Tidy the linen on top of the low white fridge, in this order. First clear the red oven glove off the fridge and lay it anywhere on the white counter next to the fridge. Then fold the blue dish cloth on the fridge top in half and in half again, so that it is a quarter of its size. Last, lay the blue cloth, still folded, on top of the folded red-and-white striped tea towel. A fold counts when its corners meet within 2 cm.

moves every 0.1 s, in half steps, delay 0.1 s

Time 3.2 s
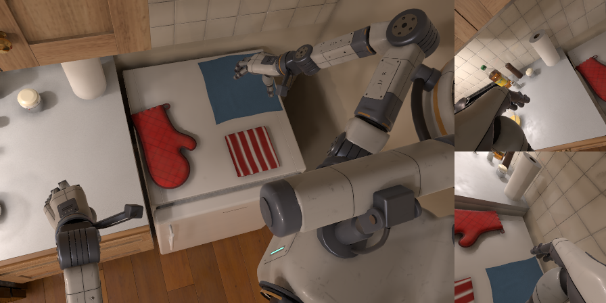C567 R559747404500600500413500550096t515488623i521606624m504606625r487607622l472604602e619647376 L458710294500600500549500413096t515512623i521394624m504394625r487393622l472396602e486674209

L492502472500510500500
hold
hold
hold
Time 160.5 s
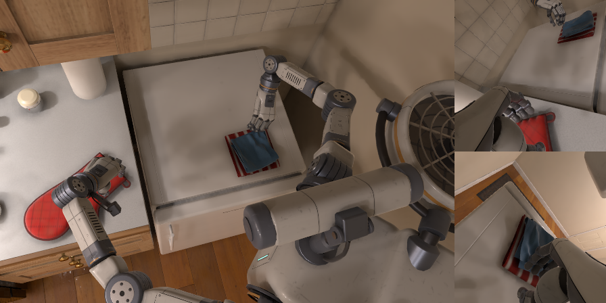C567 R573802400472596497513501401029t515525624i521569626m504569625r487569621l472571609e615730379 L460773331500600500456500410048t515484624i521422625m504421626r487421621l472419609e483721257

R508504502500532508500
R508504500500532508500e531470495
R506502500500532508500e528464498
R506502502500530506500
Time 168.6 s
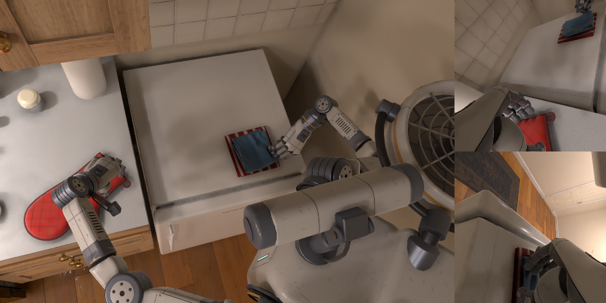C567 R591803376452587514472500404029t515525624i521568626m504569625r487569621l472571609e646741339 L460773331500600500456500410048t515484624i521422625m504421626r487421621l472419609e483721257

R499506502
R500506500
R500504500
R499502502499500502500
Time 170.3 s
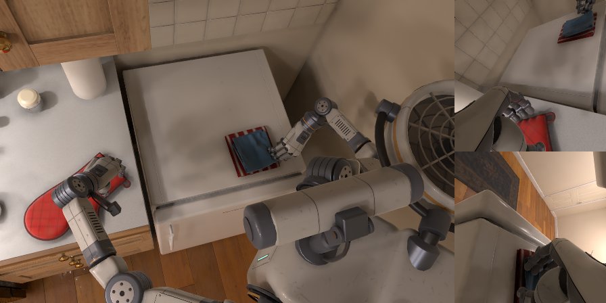C567 R591804375451586514472500404029t515525624i521568625m504569625r487569621l472571609e646742338 L460773331500600500456500410048t515484624i521422625m504421626r487421621l472419609e483721257

R501500496
R502500494
R502500492
R502500492e500506487
Re497508491
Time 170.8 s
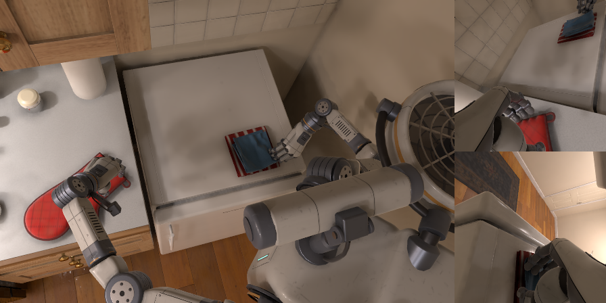C567 R592804374451586514472500404029t515525624i521568625m504569625r487569621l472571609e647741337 L460773331500600500456500410048t515484624i521422625m504421626r487421621l472419609e483721257

hold
hold
hold
R502482501
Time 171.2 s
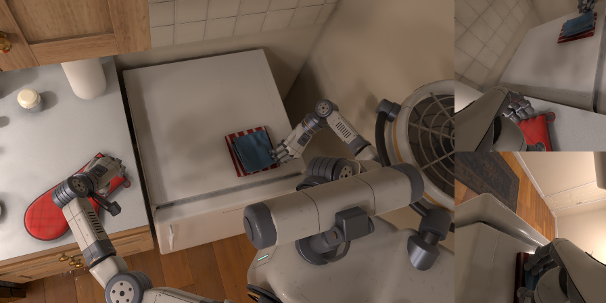C567 R592804374451586514472499404029t515525624i521568625m504569625r487569621l472571609e646742336 L460773331500600500456500410048t515484624i521422625m504421626r487421621l472419609e483721257

R498464501501500498500
R473460513501498496500
R445468529498498493500
R430482539497498491500
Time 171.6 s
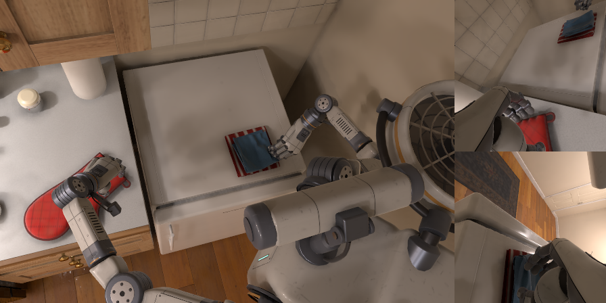C567 R588797376453587514473500404029t515525624i521568626m504569625r487569621l472571609e647741338 L460773331500600500456500410048t515484624i521422625m504421626r487421621l472419609e483721257

R423492541497498491500
R420496543498496491500
R420498543498496491500
R421502541498498491500
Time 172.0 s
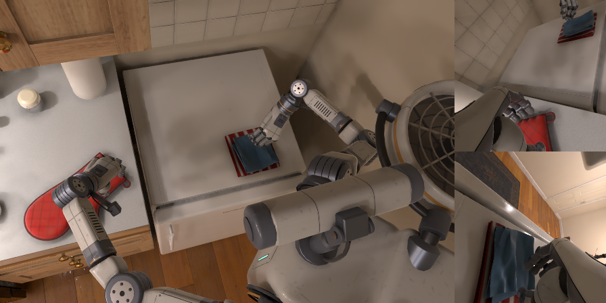C567 R571796385460591511475500403029t515525624i521568626m504569625r487569621l472571609e637742354 L460773331500600500456500410048t515484624i521422625m504421626r487421621l472419609e483721257

R423504539498500493500
R433508536
R448514528500500500500
R470522516
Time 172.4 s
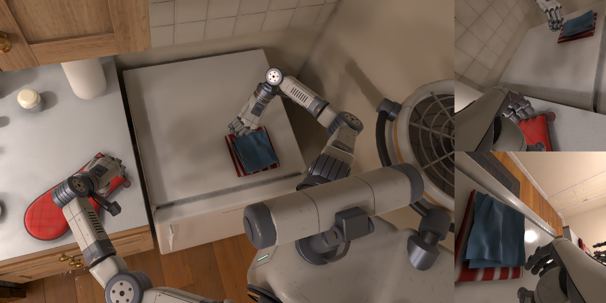C567 R556798393464593509475500403029t515525624i521568626m504569625r487569621l472571609e623742368 L460773331500600500456500410048t515484624i521422625m504421626r487421621l472419609e483721257

R491526503
R498516499
R500506500
hold
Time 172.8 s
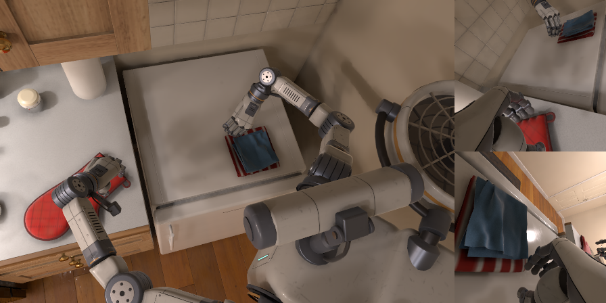C567 R553802394464593509476500403029t515525624i521568626m504569625r487569621l472571609e618744369 L460773331500600500456500410048t515484624i521422625m504421626r487421621l472419609e483721257

hold
R499502496
R497504491
R497506491
R498506491
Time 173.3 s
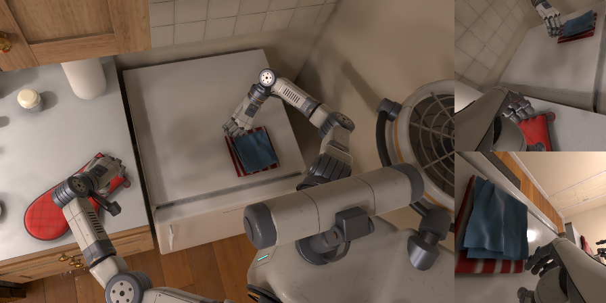C567 R553802393464593509476500403029t515525624i521568626m504569625r487569621l472571609e618744368 L460773331500600500456500410048t515484624i521422625m504421626r487421621l472419609e483721257

R499504489
R499500489
R499500489
R499500489
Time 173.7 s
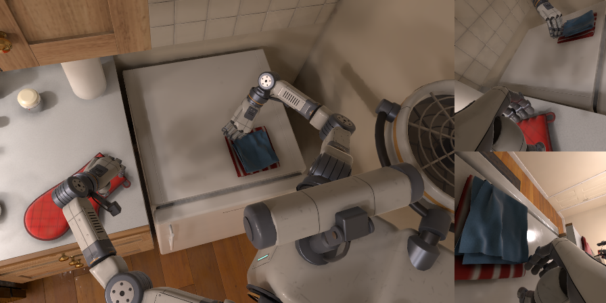C567 R553803391464593509475500403029t515525624i521568626m504569625r487569621l472571609e619745368 L460773331500600500456500410048t515484624i521422625m504421626r487421621l472419609e483721257

R499500489
R501500490
hold
R501500498
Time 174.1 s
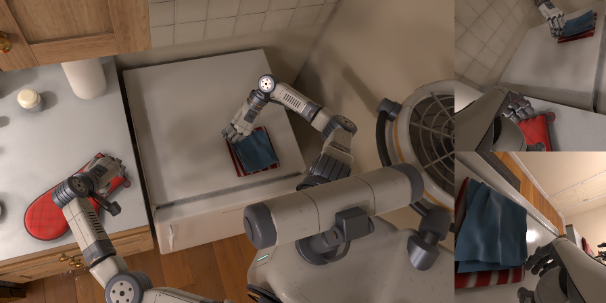C567 R553803389464593509476500403029t515525624i521568626m504569625r487569621l472571609e620745367 L460773331500600500456500410048t515484624i521422625m504421626r487421621l472419609e483721257

hold
hold
R499494510t500502500i500498500r500494500l500494500
R498486520500502500500t500506499i500496499m500498500
R500474515498514493500t500501500i500499500m500499500
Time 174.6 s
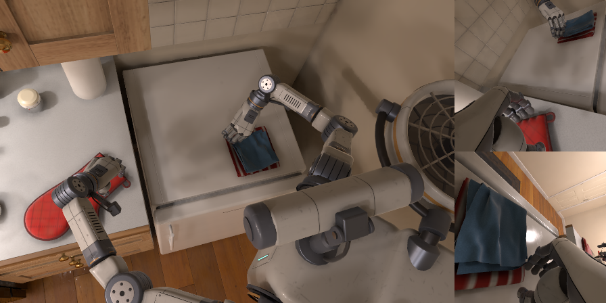C567 R553802389464593509475500403028t515525624i521568626m504569625r487568622l472570609e620745367 L460773331500600500456500410048t515484624i521422625m504421626r487421621l472419609e483721257

R500466500495526488500t500505499i500497499m500498499r500497500l501497500e519480508
R504468487492530485500t500500501i500500501m500499500
R506476479491530487500t500505499i500497499m500499500l500499500
R507486477491532487500t500498501i500501501r500505500l500505500
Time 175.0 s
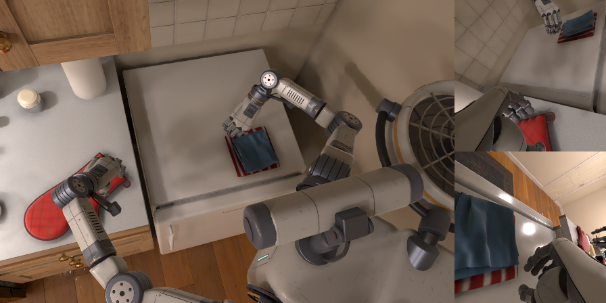C567 R553796390473596511460500408021t515530624i521565625m504567625r487562622l473564609e623741368 L460773331500600500456500410048t515484624i521422625m504421626r487421621l472419609e483721257

R505494476491532489500i500501500
R506498473488532490500
R507500471488532490500i500501500
R509500471490530491500
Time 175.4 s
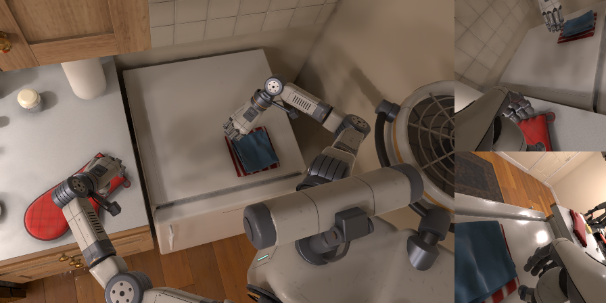C567 R555794384484598509439498421023t515528625i521566625m504566625r487567622l473569609e628741365 L460773331500600500456500410048t515484624i521422625m504421626r487421621l472419609e483721257

R509498471491530489500
R507500471489532488500
R507500471488532490500
R507504469492530491500
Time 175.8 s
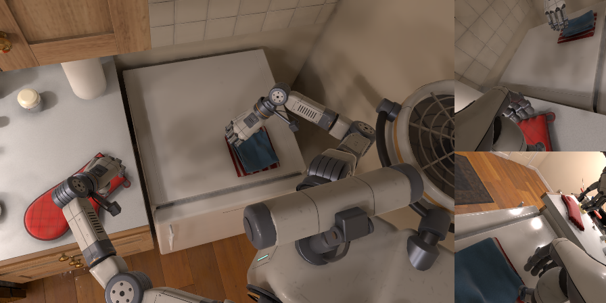C567 R557794378494600505422498437023t515528625i521566625m504566625r487567622l473569609e633741360 L460773331500600500456500410048t515484624i521422625m504421626r487421621l472419609e483721257

R507508469494530494500
R507510471495526496500
R505510476498518499500
R504508487500510500500
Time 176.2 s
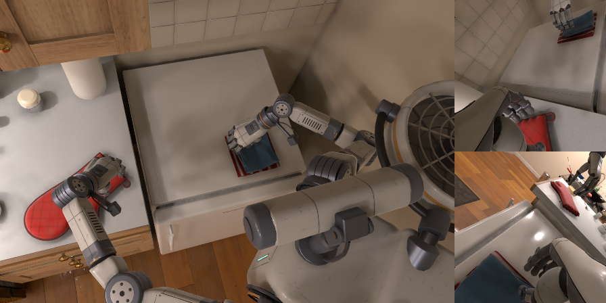C567 R559796371500600500410500456023t515528625i521566625m504566625r487567622l473569609e638743353 L460773331500600500456500410048t515484624i521422625m504421626r487421621l472419609e483721257

hold
hold
hold
R496502493507500485500t500503499i500499499r500495500l500495500
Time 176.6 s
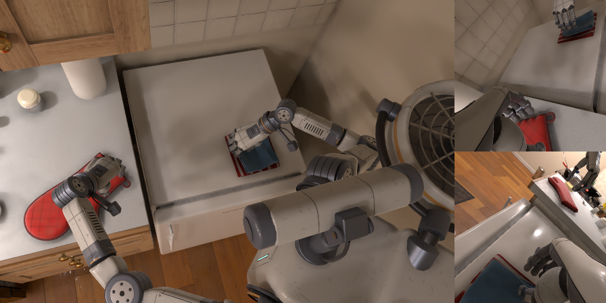C567 R560797369500600500408500460023t515528625i521566625m504566625r487567622l473569609e639743351 L460773331500600500456500410048t515484624i521422625m504421626r487421621l472419609e483721257

R492506485511500470500t500507498i500497499m500499500
R491506483514500467500t500502500i500499500m500501500
R493506483514500467500t500504499i500498500m500499500
R492506485514500467500t500505499i500497500
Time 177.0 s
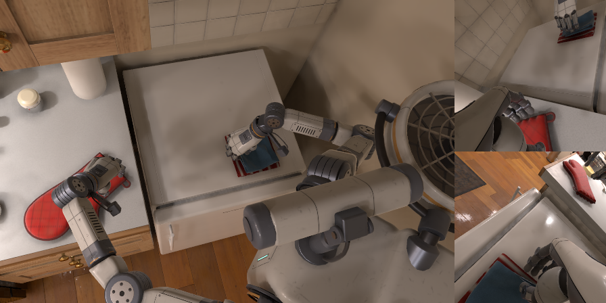C567 R559798366520598509411522461018t515532624i521564625m504566625r487562622l472564609e635741358 L460773331500600500456500410048t515484624i521422625m504421626r487421621l472419609e483721257

R493508488514502469500t501506498i500497499
R497510489512502474500t500505499m500498500
R498512491508500480500t500495501i500502500m500501500
R504512495504500487500t500498501i500500501m500499500
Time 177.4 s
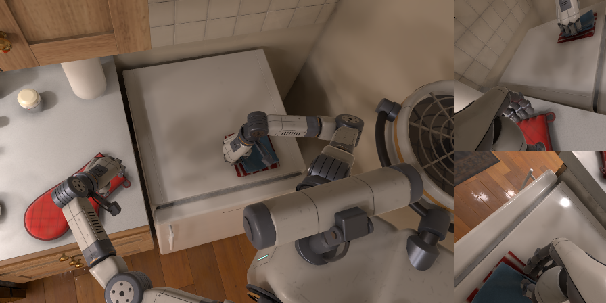C567 R559800364541589518418545465010t516538622i521561624m504565625r487562622l473564609e625742367 L460773331500600500456500410048t515484624i521422625m504421626r487421621l472419609e483721257

R511510499502500492500t499495502i500500501m500497500
R512506502501500496500t500500501i500501500m500499500
R510502501t500498501i500499500m500498500
R506500502
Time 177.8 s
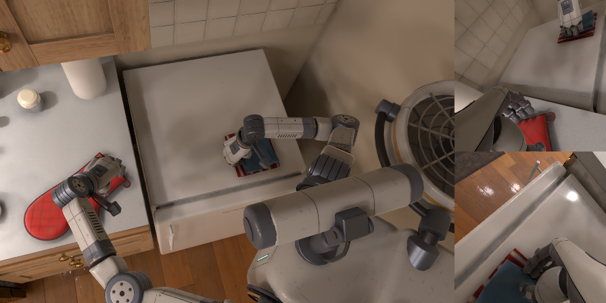C567 R561801364546586520420550466015t515533624i521562625m504563625r487562622l473564609e623743367 L460773331500600500456500410048t515484624i521422625m504421626r487421621l472419609e483721257

hold
hold
R499494502
R501490504i500501500
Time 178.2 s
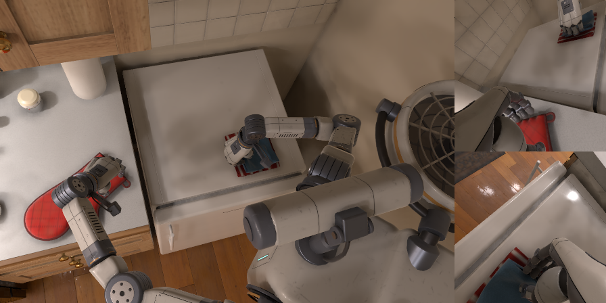C567 R561801364546587520420550466014t515532624i521561625m504562625r487562622l473564609e623743367 L460773331500600500456500410048t515484624i521422625m504421626r487421621l472419609e483721257

R503488505
R507492504500502500500
R509496505
R508500507
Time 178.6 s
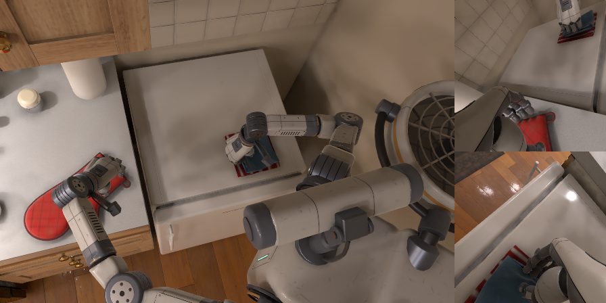C567 R562799366546587519420550467015t515532624i521562625m504562625r487562622l473564609e624741368 L460773331500600500456500410048t515484624i521422625m504421626r487421621l472419609e483721257

R509504505
R509506505
R506510502
R502512501
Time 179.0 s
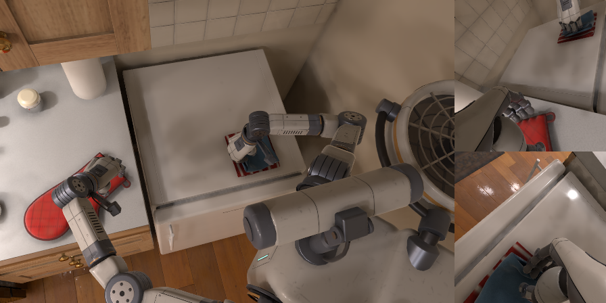C567 R564800367546587519420550467015t515532624i521562625m504562625r487562622l473564609e626739368 L460773331500600500456500410048t515484624i521422625m504421626r487421621l472419609e483721257

R503508497
R505504491
R506500487
R504500487
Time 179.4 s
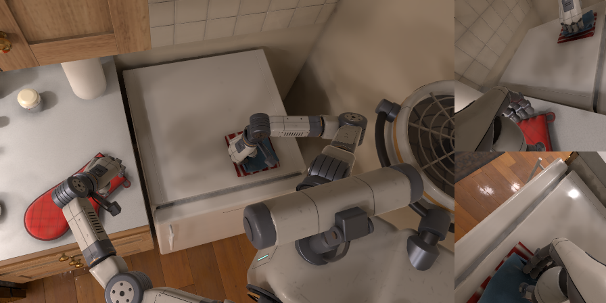C567 R565801365546587519420550467015t515532624i521562625m504562625r487562622l473564609e627740367 L460773331500600500456500410048t515484624i521422625m504421626r487421621l472419609e483721257

hold
hold
hold
R496492501t500497500i500502500m500502500r500503500l500503500
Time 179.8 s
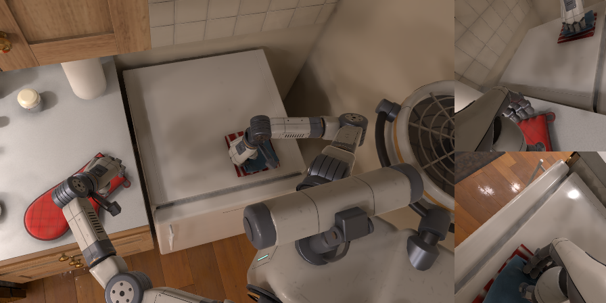C567 R565801364546587519420550467015t515532624i521562625m504562625r487562622l473564609e627740367 L460773331500600500456500410048t515484624i521422625m504421626r487421621l472419609e483721257

R489482503499500502500
R486472510494498513500
R487468517489498524500
R491476522487500529500
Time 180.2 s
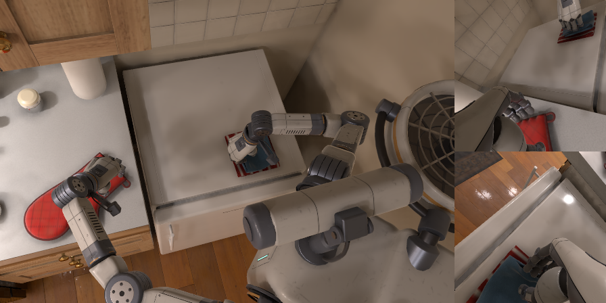C567 R563797366540590517417543465019t515529624i521564625m504564625r487565622l472567609e628738367 L460773331500600500456500410048t515484624i521422625m504421626r487421621l472419609e483721257

R492490525487500529500
R493498529487500528500
R491502535489500530500
R493504538489498530500
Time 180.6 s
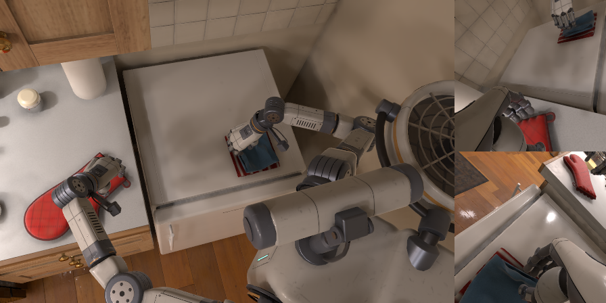C567 R560795371519598507410520462020t515529624i521564625m504564625r487565622l472567609e634737363 L460773331500600500456500410048t515484624i521422625m504421626r487421621l472419609e483721257

R493506536487498528500
R491506535487500528500
R491506535489500530500
R493506531489498530500
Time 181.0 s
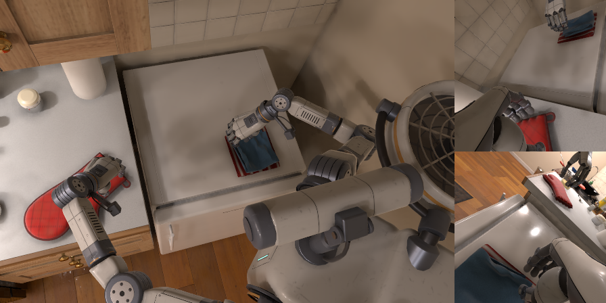C567 R557796379496600497408496461020t515529624i521564625m504564625r487565622l472567609e636741358 L460773331500600500456500410048t515484624i521422625m504421626r487421621l472419609e483721257

R494508525489498528500
R495512517491500522500
R495516511493500517500
R497512503
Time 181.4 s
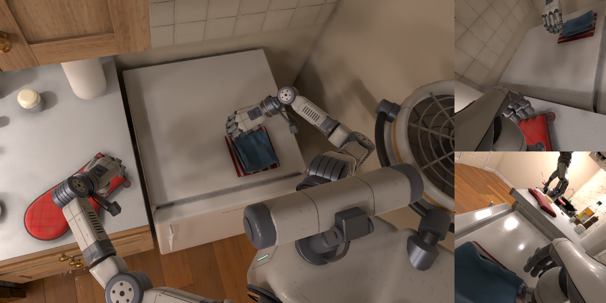C567 R555798383477597490411475461020t515529624i521564625m504564625r487565622l472567609e633747355 L460773331500600500456500410048t515484624i521422625m504421626r487421621l472419609e483721257

R498504499499500502500
hold
hold
R498504499
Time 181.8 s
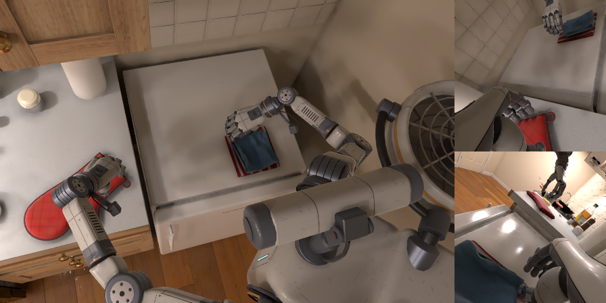C567 R555799383475596489412472461020t515529624i521564625m504564625r487565622l472567609e631749354 L460773331500600500456500410048t515484624i521422625m504421626r487421621l472419609e483721257

R496506499
R494508500
R494508500
R494508498
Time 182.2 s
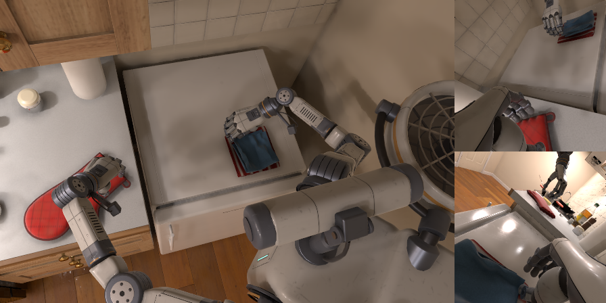C567 R554801383475596489412473461020t515529624i521564625m504564625r487565622l472567609e631749354 L460773331500600500456500410048t515484624i521422625m504421626r487421621l472419609e483721257

R492508498
R492508498
R494508498
R496508499
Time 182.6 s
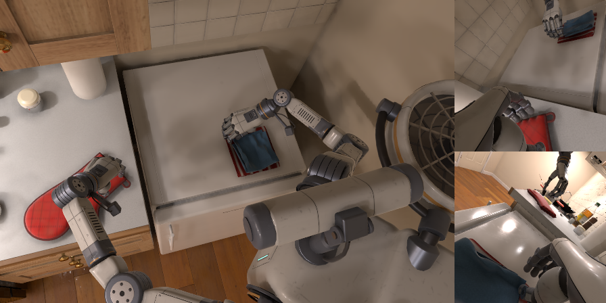C567 R552802383475596489412472461020t515529624i521564625m504564625r487565622l472567609e629750355 L460773331500600500456500410048t515484624i521422625m504421626r487421621l472419609e483721257

R494506498
R492506498
R493504496
R494502494
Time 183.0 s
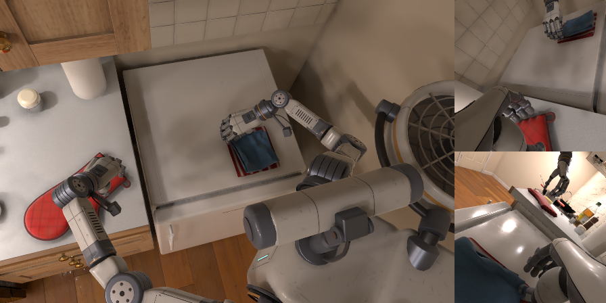C567 R551804382475596489412473461020t515529624i521564625m504564625r487565622l472567609e628751355 L460773331500600500456500410048t515484624i521422625m504421626r487421621l472419609e483721257

R492502493
hold
hold
hold
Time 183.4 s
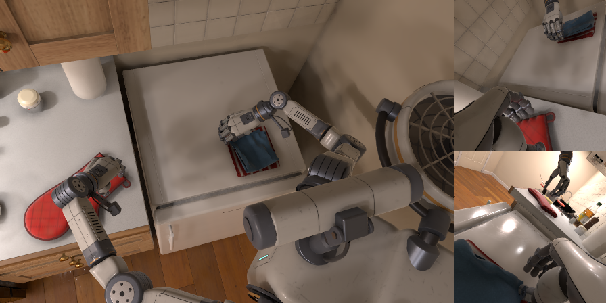C567 R550804381475596489412473461020t515529624i521564625m504564625r487565622l472567609e628751355 L460773331500600500456500410048t515484624i521422625m504421626r487421621l472419609e483721257

R504500499
R507500498
R509502498
R509500498
R506500500t500499500
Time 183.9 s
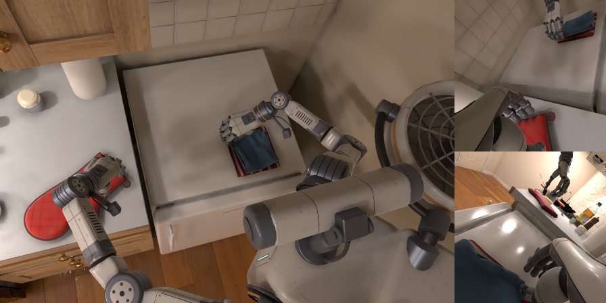C567 R551804381475596489412473461019t515530624i521564625m504564625r487565622l472567609e629751354 L460773331500600500456500410048t515484624i521422625m504421626r487421621l472419609e483721257

hold
hold
hold
R500490500
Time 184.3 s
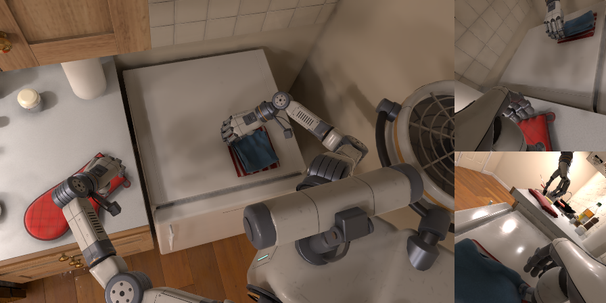C567 R552804381475596489412473461019t515530624i521564625m504564625r487565622l472567609e629751354 L460773331500600500456500410048t515484624i521422625m504421626r487421621l472419609e483721257

R501478498501500496500t500498500
R508472494505498489500t500499500
R516470488510498482500
R521478479511496476500
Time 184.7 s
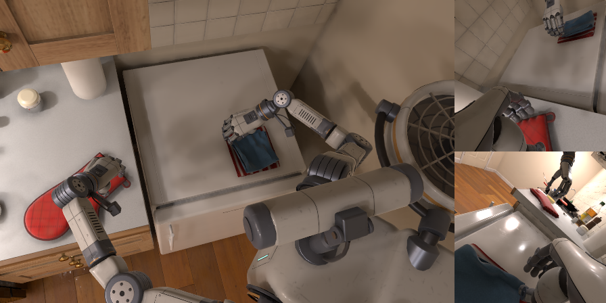C567 R553799380480598491411479460020t515529624i521564625m504564625r487565622l472567609e631748355 L460773331500600500456500410048t515484624i521422625m504421626r487421621l472419609e483721257

R523488473513496472500
R516498474509498478500
R509502478507498485500
R504502487
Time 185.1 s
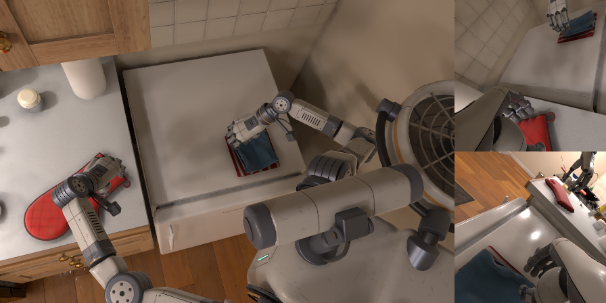C567 R558797375498600499410498457020t515529624i521564625m504564625r487565622l472567609e636742356 L460773331500600500456500410048t515484624i521422625m504421626r487421621l472419609e483721257

R501502496501500498500
hold
hold
R501498504501492502500t500496500i500505500m500505500r500504500l500504500
R505496510503484503500
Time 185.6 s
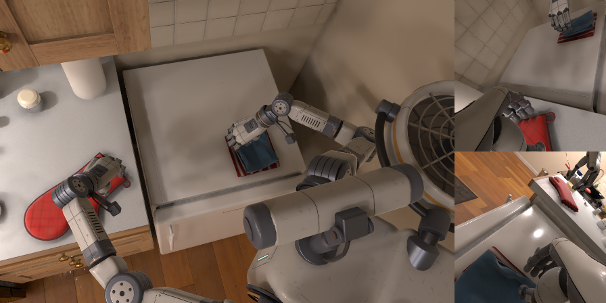C567 R558797374500600500410500457020t515529624i521564625m504564625r487565622l472567609e637741357 L460773331500600500456500410048t515484624i521422625m504421626r487421621l472419609e483721257

R507496517503476503500
R511496520505468506500
R512496522505466506500
R511494524505466506500
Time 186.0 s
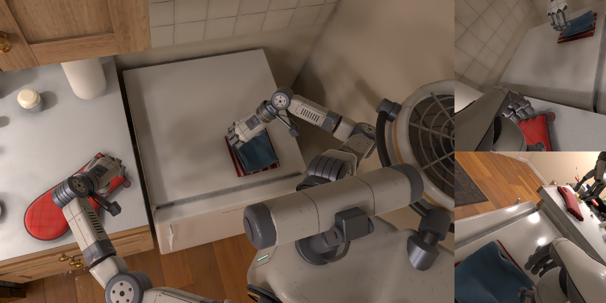C567 R560797378496600503419499441029t515525624i521569625m504569625r487569622l472571609e635740360 L460773331500600500456500410048t515484624i521422625m504421626r487421621l472419609e483721257

R510496522505466506500
R512496522506466506500
R512496522506466506500
R511496524505466506500
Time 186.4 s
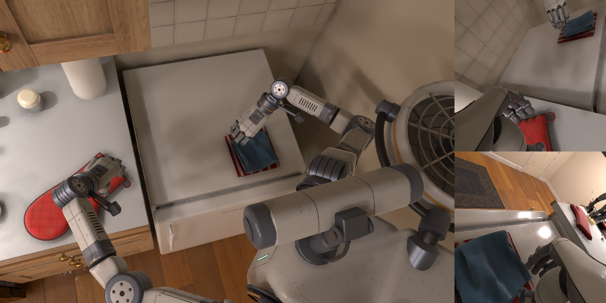C567 R562795383491599505437498422029t515525624i521569625m504569625r487569622l472571609e632738364 L460773331500600500456500410048t515484624i521422625m504421626r487421621l472419609e483721257

R512498522505466504500
R512500522506464506500
R514502523505466506500
R517504526503466505500
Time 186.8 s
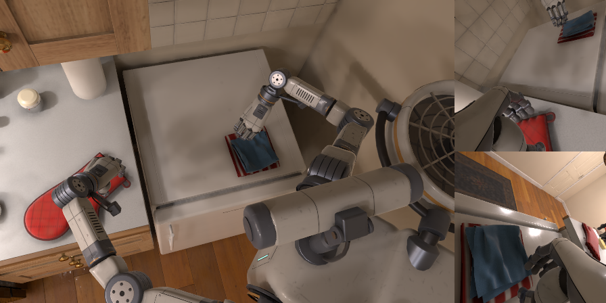C567 R565795388485599506460499408029t515525624i521569625m504569625r487569622l472571609e628736369 L460773331500600500456500410048t515484624i521422625m504421626r487421621l472419609e483721257

R518506529502466507500
R518510531502466507500
R520512531502466507500
R520512529502466507500
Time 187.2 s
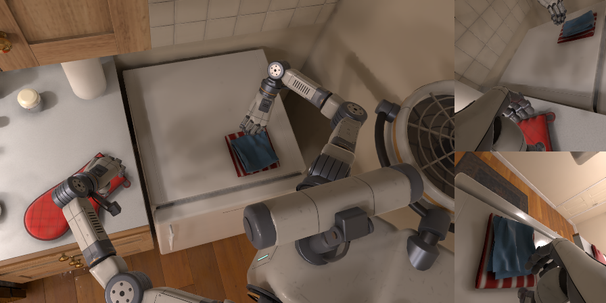C567 R568796394479598502485499401029t515525624i521569625m504569625r487569622l472571609e623735373 L460773331500600500456500410048t515484624i521422625m504421626r487421621l472419609e483721257

R518512524502470507500
R513510521500474506500
R510508516501480504500
R507504511501488502500
